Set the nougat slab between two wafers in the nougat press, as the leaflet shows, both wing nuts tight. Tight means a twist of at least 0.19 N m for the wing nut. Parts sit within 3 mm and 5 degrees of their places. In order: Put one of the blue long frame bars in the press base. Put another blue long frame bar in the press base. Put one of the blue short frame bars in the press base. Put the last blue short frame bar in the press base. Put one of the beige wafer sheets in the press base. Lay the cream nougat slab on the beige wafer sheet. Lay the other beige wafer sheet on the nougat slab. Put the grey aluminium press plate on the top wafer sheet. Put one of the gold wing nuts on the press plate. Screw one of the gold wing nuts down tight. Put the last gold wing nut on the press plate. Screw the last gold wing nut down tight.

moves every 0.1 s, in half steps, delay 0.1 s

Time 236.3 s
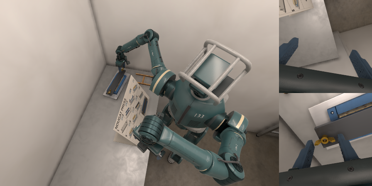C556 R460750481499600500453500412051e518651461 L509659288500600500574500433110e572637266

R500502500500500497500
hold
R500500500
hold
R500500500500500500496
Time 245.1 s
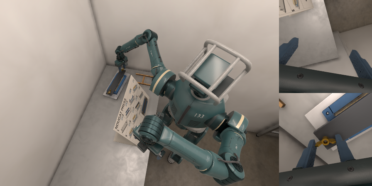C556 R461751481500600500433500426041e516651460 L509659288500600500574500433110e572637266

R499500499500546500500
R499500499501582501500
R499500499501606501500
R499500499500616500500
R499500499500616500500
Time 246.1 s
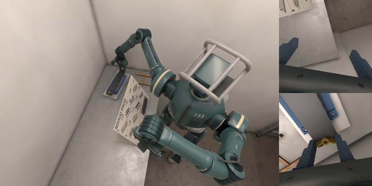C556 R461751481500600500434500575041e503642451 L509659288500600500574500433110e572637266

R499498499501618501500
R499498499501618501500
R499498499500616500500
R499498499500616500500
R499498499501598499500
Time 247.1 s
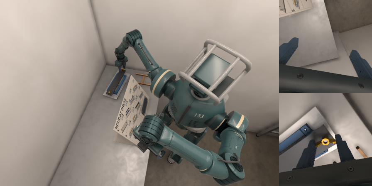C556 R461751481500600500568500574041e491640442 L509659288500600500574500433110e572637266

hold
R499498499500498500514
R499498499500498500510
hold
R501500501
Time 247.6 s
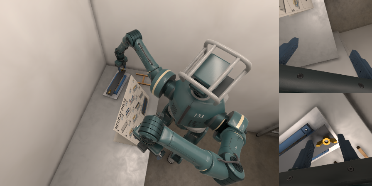C556 R460751480500600500567500574051e491639442 L509659288500600500574500433110e572637266

R500500503500494500500
R500500503500482500500
R499500501500456500500
R500500500500420500500
R500500500500394500500
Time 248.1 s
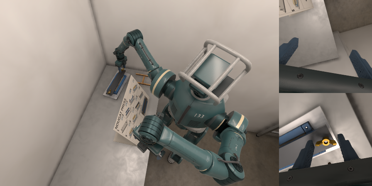C556 R460751481500600500541500591051e494640444 L509659288500600500574500433110e572637266

R500502500500384500500
R500500500500384500500
R500500500500384500500
R500500500500382500500
R500500500500384500500
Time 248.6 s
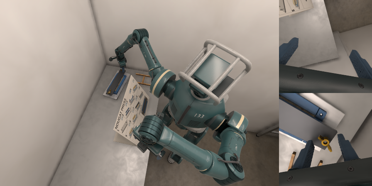C556 R460751481500600500441500581051e503642451 L509659288500600500574500433110e572637266

R500500500500384500500
R503500500499384499500
R501500501500384500500
R500500500500384500500
R499502499500382500500
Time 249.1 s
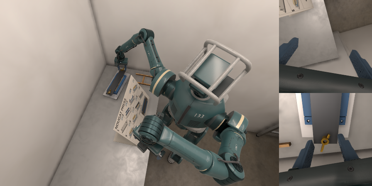C556 R461751481500600500401500490051e512647457 L509659288500600500574500433110e572637266

R497500500500384500500
R499500501500404500500
R500498500501436499500
R500498500501468499500
R501500499500488500500
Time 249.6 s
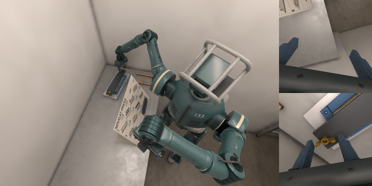C556 R460751481500600500432501427051e516651460 L509659288500600500574500433110e572637266

hold
R500500500
R500500500500500500494
hold
R500500500
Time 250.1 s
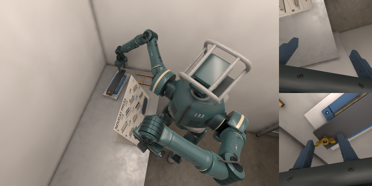C556 R461751481500600500433500426045e517651461 L509659288500600500574500433110e572637266

R500500500500500500494
hold
R499500499500500500494
hold
R499500499500500500494
R500500500500506500500
R500500500500518500500
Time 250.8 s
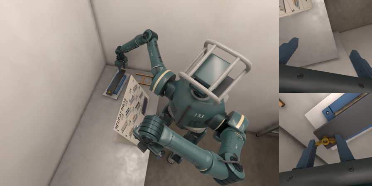C556 R461751481500600500431500428041e517651460 L509659288500600500574500433110e572637266

R500500500500546500500
R500500500500582500500
R500500500500606500500
R497500500500616500500
R497500500500616500500
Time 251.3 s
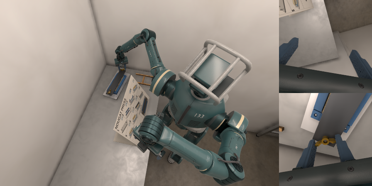C556 R461751481500600500400500501041e511647457 L509659288500600500574500433110e572637266

R497500500500616500500
R497500500501616501500
R497500500501616501500
R497500500500618500500
R496498499500616500500
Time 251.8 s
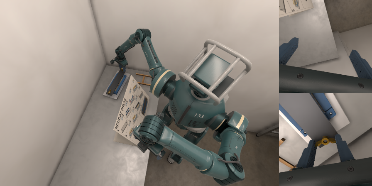C556 R461751481500600500442500582041e503642451 L509659288500600500574500433110e572637266

R497498500501616501500
R497498500501616501500
R497498500501616501500
R497498500501616499500
R497500500501598499500
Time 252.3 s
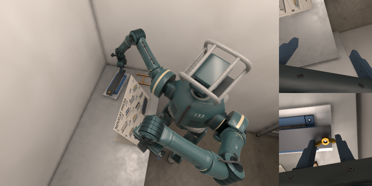C556 R461751481501600500550500587041e494640445 L509659288500600500574500433110e572637266

R497500500503564500500
R497500500501534501500
hold
hold
R497500500500498500514
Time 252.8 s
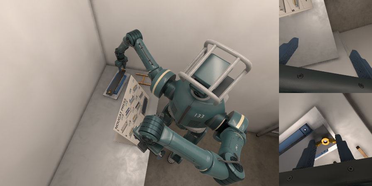C556 R461751481500600500568500574041e491640443 L509659288500600500574500433110e572637266

R497500500500498500510
hold
hold
R503498500500498500500
R501498499500488500500
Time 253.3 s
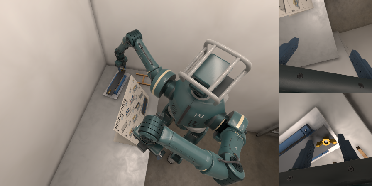C556 R460751481500600500567499575051e491640443 L509659288500600500574500433110e572637266

R500500500500472500500
R500500500500436500500
R500500503500404500500
R500500503500388500500
R499500501500384500500
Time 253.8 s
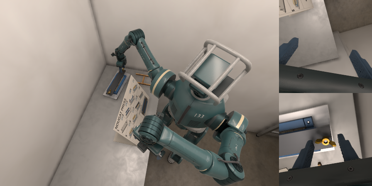C556 R460751481500600500511499599051e497640447 L509659288500600500574500433110e572637266

R500500500500382500500
R500502500499384499500
R500502500499384499500
R500500500500384500500
R500500500500384500500
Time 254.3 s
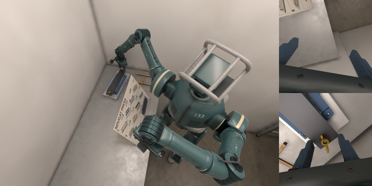C556 R461752481500600500419500559051e506643453 L509659288500600500574500433110e572637266

R499500499500384500500
R500500500500384500500
R500500500500384500500
R500500500499384499500
R500498500499390499500
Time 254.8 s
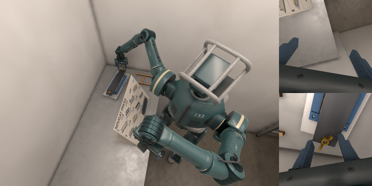C556 R461752481500600500413500451051e514649459 L509659288500600500574500433110e572637266

R500500500500418500500
R503500500500450500500
R503500500500480500500
R500500500500494500500
hold
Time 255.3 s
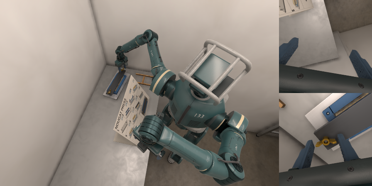C556 R461752481500600500433500426051e517651461 L509659288500600500574500433110e572637266

R500500500500500500494
hold
hold
R500500500500502500494
hold
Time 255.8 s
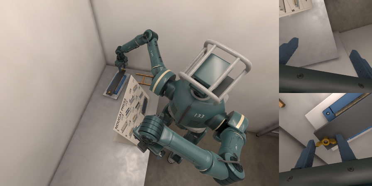C556 R461751481500600500433500426042e517651461 L509659288500600500574500433110e572637266

R499500501500500500494
hold
R499500501500500500494
R499500501500502500500
R499500501500512500500
R500502503500528500500
R500502500500562500500
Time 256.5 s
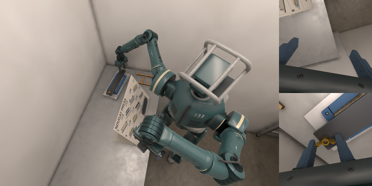C556 R461751481500600500426500432041e516651460 L509659288500600500574500433110e572637266

R500500500501596501500
R500500500500614500500
R500500500500618500500
R500498500500618500500
R500498500501618499500
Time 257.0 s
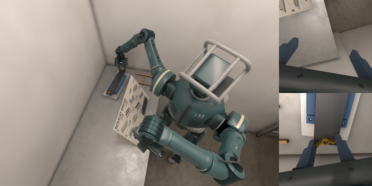C556 R461752481500600500402500522041e510645456 L509659288500600500574500433110e572637266

R500498500501616499500
R501498501500616500500
R501498501500616500500
R500500503501616499500
R499500501501618499500
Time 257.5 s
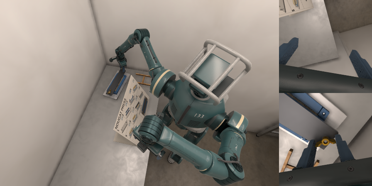C556 R461752481500600500470500595041e501641450 L509659288500600500574500433110e572637266

R499500501501616501500
R499498501501618501500
R499498501501612499500
R499498501501582499500
R500498500500548500500
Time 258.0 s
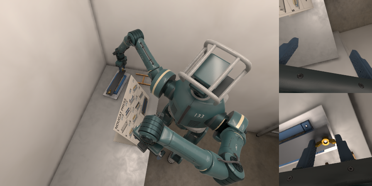C556 R460752481501600500564500577041e492640444 L509659288500600500574500433110e572637266

R500498500501520501500
hold
hold
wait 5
R500496500500500500514
R500496500500500500510
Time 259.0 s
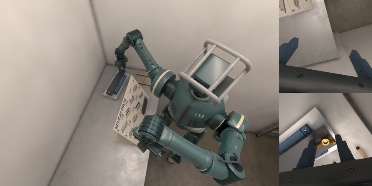C556 R460752481500600500568500574041e492640443 L509659288500600500574500433110e572637266

hold
hold
R500502500500494500500
R500502500500482500500
R500500500500454500500
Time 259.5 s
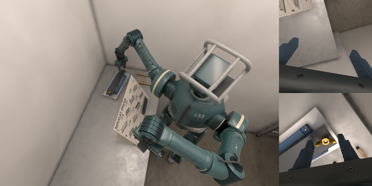C556 R460751481500600500565500576051e492639443 L509659288500600500574500433110e572637266

R500500500499418499500
R500500500499394499500
R500500500500386500500
R500500500500382500500
R501502499500384500500
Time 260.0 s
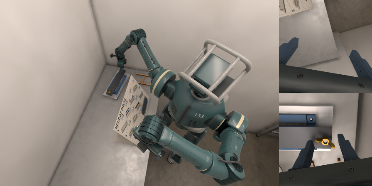C556 R460751481500600500490500599051e500641449 L509659288500600500574500433110e572637266

R501502499500384500500
R500500500500384500500
R499500501500384500500
R501500501500384500500
R501500501500384500500
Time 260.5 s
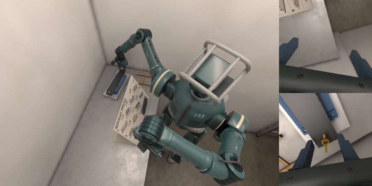C556 R461752481500600500409500541051e509645455 L509659288500600500574500433110e572637266

R500500500499384499500
R499500499499384499500
R499500499500384500500
R500500500500402500500
R500500500500436500500
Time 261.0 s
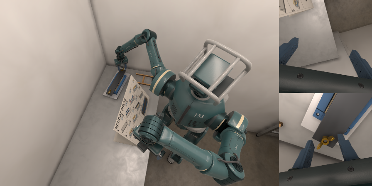C556 R461751481500600500418500442051e516651460 L509659288500600500574500433110e572637266

R500498500500468500500
R500500500500488500500
R500500500
hold
R500500500500500500494
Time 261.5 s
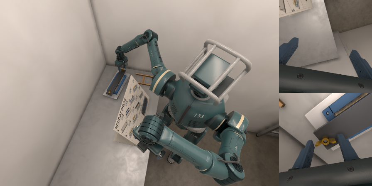C556 R461751481500600500433500426051e517651461 L509659288500600500574500433110e572637266

hold
R500500500500500500494
R500500500500502500494
hold
R500500500500500500494
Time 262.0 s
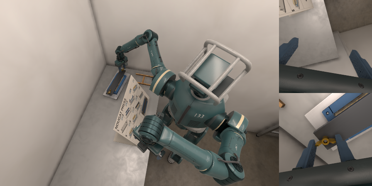C556 R461751481500600500433500426041e517651461 L509659288500600500574500433110e572637266

hold
R500500500500500500494
R500500500500506500500
R500500500500518500500
R499500501500544500500
R499500501500580500500
R497500500500606500500
